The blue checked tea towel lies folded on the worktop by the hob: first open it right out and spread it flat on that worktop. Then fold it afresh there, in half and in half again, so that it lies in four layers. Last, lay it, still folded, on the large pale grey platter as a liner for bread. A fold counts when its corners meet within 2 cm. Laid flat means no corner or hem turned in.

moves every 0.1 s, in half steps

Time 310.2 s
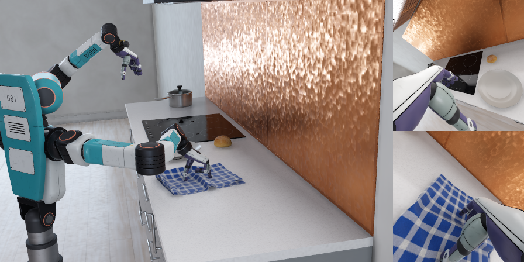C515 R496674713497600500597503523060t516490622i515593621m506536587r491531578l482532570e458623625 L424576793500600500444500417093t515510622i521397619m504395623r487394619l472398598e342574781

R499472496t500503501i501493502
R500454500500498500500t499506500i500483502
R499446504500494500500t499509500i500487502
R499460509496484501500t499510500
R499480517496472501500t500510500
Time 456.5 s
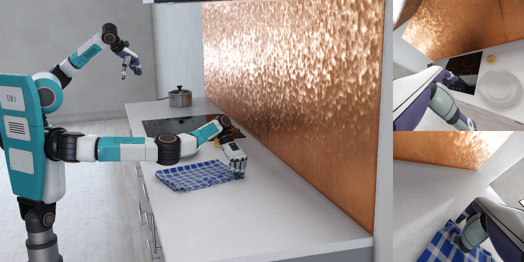C515 R538673712499600501555501416013t515524621i515568623m506536586r492531578l482532570e468630672 L424576793500600500444500417093t515510622i521397619m504395623r487394619l472398598e342575781

R510500491t500490499 L498500501
R511498488t500494500i500502500
R508492487t500498501 L498498501
R506476487t500501501
R503460491500498500500t500499501i500506500
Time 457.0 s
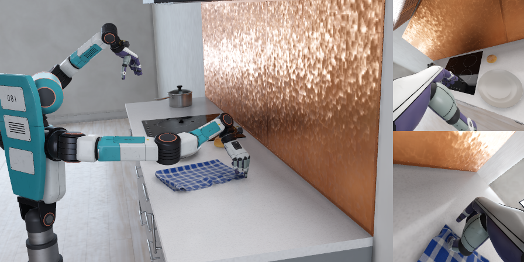C515 R540670710499600501555501417021t515517621i515571623m506536586r492532579l482532570e469629671 L424576793500600500444500417093t515510622i521397619m504395623r487394619l472398598e342575781

R502454493500486500500t500498501i500509500 L499498498
R499458496499472498500t500503501i500502500
R494472500497466499500t500501500i500502500
R490484501497466499500t500497500i500505500e498490456 L499500498
R489494504500466500500
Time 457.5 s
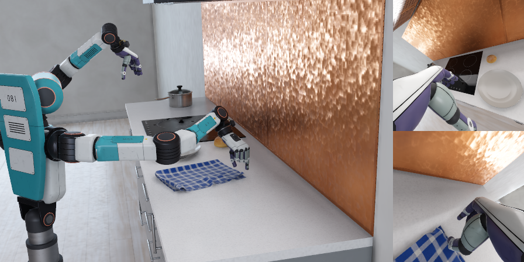C515 R539662709500600499576499434027t515516622i515579623m506537586r492532579l482532570e469626663 L424576793500600500444500417093t515510622i521397619m504395623r487394619l472398598e342575781

R489498504502466499500
R488498502500466500500
R488498502500466500500
R489498504501466502500
R489498504501466502500
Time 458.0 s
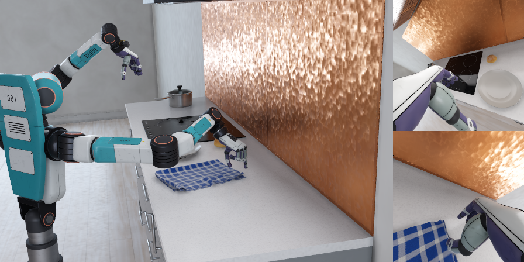C515 R536662710500600499593500462030t515514622i515581623m506537586r492532579l482532570e468626652 L424576793500600500444500417093t515510622i521397619m504395623r487394619l472398598e342575781

R489498504502466499500
R486500502502466499500
R486500502500466500500
R488498502500466500500
R489498504501466502500
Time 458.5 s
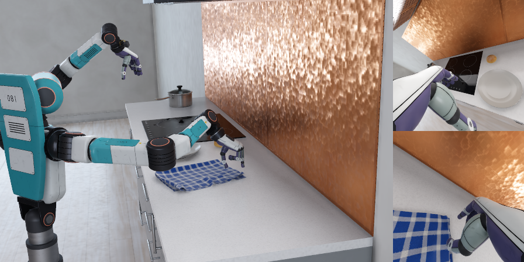C515 R533662711501600499600499491030t515514622i515581623m506537586r492532579l482532570e465625643 L424576793500600500444500417093t515510622i521397619m504395623r487394619l472398598e342575781

R489498504501466502500
R488498502500466500500
R486498502500466500500
R488498502502466499500
R489498504502466499500
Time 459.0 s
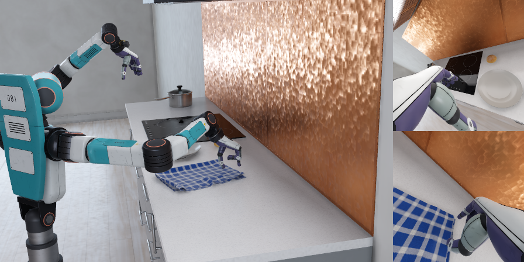C515 R529662712501600500596500527030t515514622i515581623m506537586r492532579l482532570e463624636 L424576793500600500444500417093t515510622i521397619m504395623r487394619l472398598e342575781

R489498504501466502500
R489500504501468502500
R492500501500480500500
hold
R500498500
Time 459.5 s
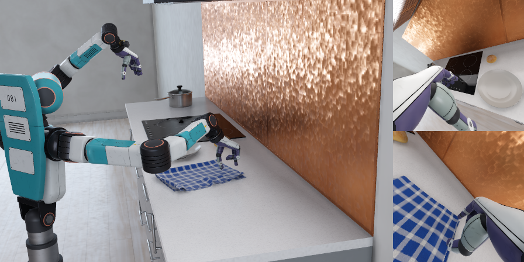C515 R527662713500600499589500545030t515514622i515581623m506537586r492532579l482532570e462623632 L424576793500600500444500417093t515510622i521397619m504395623r487394619l472398598e342575781

hold
hold
hold
R513524494501500502500t500501500
R524548488499498504500t500504500
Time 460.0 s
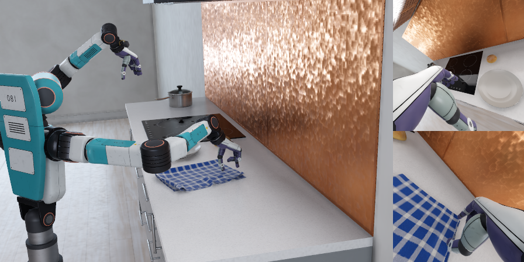C515 R529665712499600499589501545030t515514622i515581623m506537586r492532579l482532570e462624633 L424576793500600500445500417093t515510622i521397619m504395623r487394619l472398598e342575781

R520554491t501509499i501495500m500499498r500499497l501500499
R510546497t500499500i500501500m500500501r500500499l500500501
R501526497t500499500i500501500m500500501l500500501
Rt500505499i500495500m500499498r500499497l500500499 L497498499
Rt501512498i501489500m500498496r500499496l502499496
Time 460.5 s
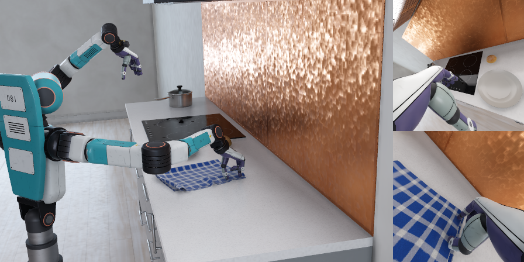C515 R531673711498600499589502545021t515521621i516577623m506536585r492531577l482532569e462625634 L424576793500600500444500417093t515510622i521397619m504395623r487394619l472398598e342575781

Rt501512497i501488499m500498496r500499496
R498500501t501513498i501487498m500498496r500499496l502499496
Rt500507500i500493499m500498496r500499496l501499496
Rt499501501i499500500m500499496r500499496l501499496
Rt499497502i499504501m500499496r500499496l500500498
R498502501m500500498l500501500
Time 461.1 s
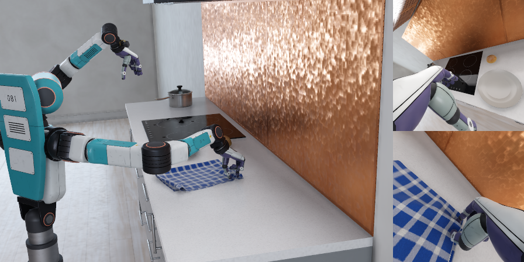C515 R531673711498600499589502545002t516532620i516566622m507533579r492530571l483530562e462625633 L424576793500600500444500417093t515510622i521397619m504395623r487394619l472398598e342575781

R498504501m500501500r500500499l500501502
R500506500t500501500i500499500m500501503r500501501l500501504
Rm500501504r500501503l500501504
R500506500m500501504l500501504
R499508498m500501503r499500502l500501504
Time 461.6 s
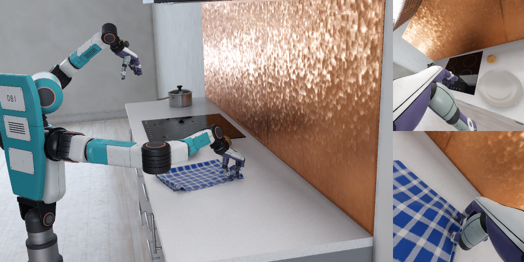C515 R531674712498600499589502545004t515531621i516567623m507534582r492530574l482532566e462625634 L424576793500600500444500417093t515510622i521397619m504395623r487394619l472398598e342575781

Rm500501503r499500502
Rt500500501
Rt500496501i500503500m500501502r500500501l500500502
Ri500501500m500501502r500501502
Rt499492500i499504500m500501502l500501502
Rt499494500i499502500l500501502
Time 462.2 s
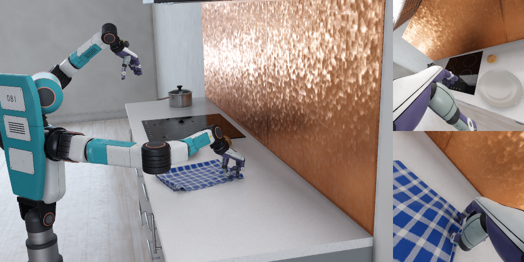C515 R531674712498600500589502545009t515528621i515568623m507536586r491531578l482532569e462625633 L424576793500600500444500417093t515510622i521397619m504395623r487394619l472398598e342575781

Rt499492501i499505500
R500510500t500499501i500502500
Rt501505500i501497500m500500499r500499499l501500500
R499510498499500503500t502513497i502490498m500499496r500499496l501499497
Rt502522493i503479495m500498496l502499496
R500508500t503525489i504474491m500498496r500499496l502499496
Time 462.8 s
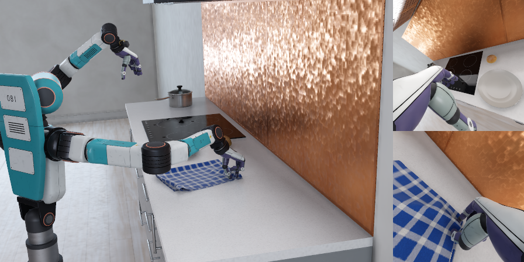C515 R531674712498600499589502545000t516537619i516560621m507535583r491531575l482531567e462625634 L424576793500600500444500417093t515510622i521397619m504395623r487394619l472398598e342575781

Rt502517493i503482494m500498496r500499496l502500496
Rt500512495i502486495m500499496r500499496l501500496
Rt500509497i502489497m500499496r500499496l501499496
Rt500507498i502491498m500499496r500499496l500499496
Rt499502500i501495499m500499496r500499496l500500497
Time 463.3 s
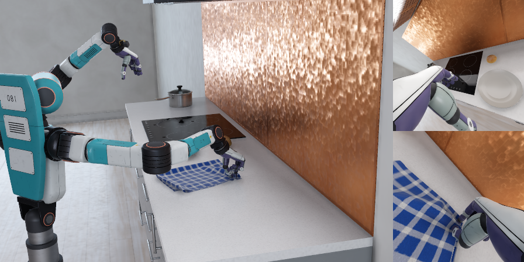C515 R531674712498600499589502545000t517541618i517557621m507533577r492529570l483530560e462625634 L424576793500600500444500417093t515510622i521397619m504395623r487394619l472398598e342575781

Rt500511498i502487496m500499496r500499496
Rt501522491i504476490m500500497r500500496
R500506500t502526488i505472487m500500497l501500499
R500508500t502526487m500500497r500500497
Ri506471486r500500497
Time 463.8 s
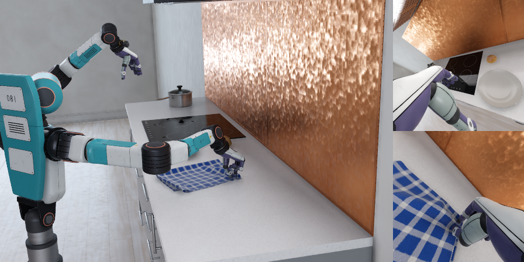C515 R531674712498600499589502545000t517543619i516558621m507532571r492528566l484531557e462625634 L424576793500600500444500417093t515510622i521397619m504395623r487394619l472398598e342575781

R500508500r500500497
Rm500500499
hold
R501508497
R501504497
R500490500
R497476503
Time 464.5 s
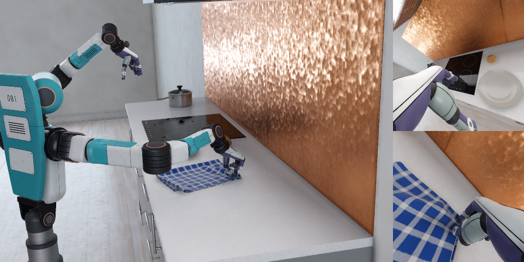C515 R531672712497600499589503545000t517543619i516559622m507532570r492528565l484531557e462625634 L424576793500600500444500417093t515510622i521397619m504395623r487394619l472398598e342575781

R490464509
R486458515501500497500
R484456522501500496500
R485462519
R489478512
